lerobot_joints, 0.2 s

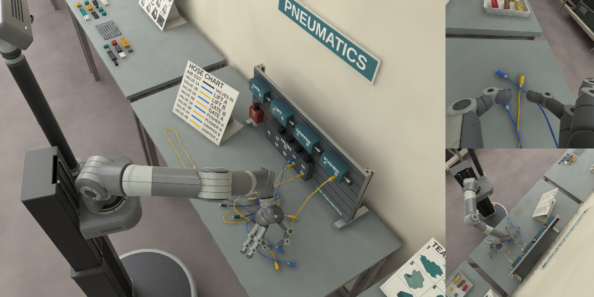R joints 27 78 40 86 110 -98 82, 636 -191 63, -1 -74 -68, -99 -9 11, 25, tips 0 -26 158, 30 121 160, 0 22 160, -30 125 157. Torso joints 954. Base. Camera 299 -835 1515, 14 63 -76, 97 -24 -2
{"j1.pos": 27.3, "j2.pos": 78.3, "j3.pos": 40.2, "j4.pos": 86.4, "j5.pos": 109.9, "j6.pos": -98.4, "j7.pos": 82.3, "grip.pos": 16, "thumb_x.pos": 0.0, "thumb_y.pos": -26.1, "thumb_z.pos": 157.7, "index_x.pos": 30.3, "index_y.pos": 121.4, "index_z.pos": 160.0, "middle_x.pos": 0.0, "middle_y.pos": 21.9, "middle_z.pos": 159.8, "ring_x.pos": -30.3, "ring_y.pos": 124.6, "ring_z.pos": 156.9, "t1.pos": 953.6, "forward.pos": 0.0, "left.pos": 0.0, "turn_left.pos": 0.0}

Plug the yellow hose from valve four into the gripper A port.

{"j1.pos": 27.5, "j2.pos": 79.9, "j3.pos": 40.6, "j4.pos": 81.6, "j5.pos": 114.6, "j6.pos": -100.2, "j7.pos": 81.6, "grip.pos": 13, "thumb_x.pos": 0.0, "thumb_y.pos": -23.8, "thumb_z.pos": 156.0, "index_x.pos": 30.3, "index_y.pos": 123.0, "index_z.pos": 157.9, "middle_x.pos": 0.0, "middle_y.pos": 15.3, "middle_z.pos": 157.1, "ring_x.pos": -30.3, "ring_y.pos": 122.2, "ring_z.pos": 158.9, "t1.pos": 952.4, "forward.pos": 0.0, "left.pos": 0.0, "turn_left.pos": 0.0}
